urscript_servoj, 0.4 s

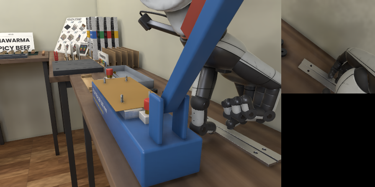R joints 27 19 85 10 51 -53, 695 -231 8, 0 0 -100, 100 1 0, 15, tips 24 41 154, 25 93 157, 9 62 105, -14 57 93, -30 55 85. Torso joints 204. Base. Camera 411 -507 205, 37 88 -31, 92 -39 0
servoj([0.4665, 0.3368, 1.4875, 0.1710, 0.8955, -0.9332])
rq_move(226)
set_thumb([0.024, 0.041, 0.154])
set_index([0.025, 0.093, 0.157])
set_middle([0.009, 0.062, 0.105])
set_ring([-0.014, 0.057, 0.093])
set_little([-0.030, 0.055, 0.085])
set_torso([0.204])
set_base([0.000, 0.000, 0.0000])

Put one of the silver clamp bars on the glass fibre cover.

servoj([0.4660, 0.3345, 1.4983, 0.1769, 0.8856, -0.9348])
rq_move(225)
set_thumb([0.024, 0.040, 0.154])
set_ring([-0.014, 0.057, 0.094])
set_little([-0.029, 0.056, 0.084])
set_base([0.000, 0.000, -0.0002])
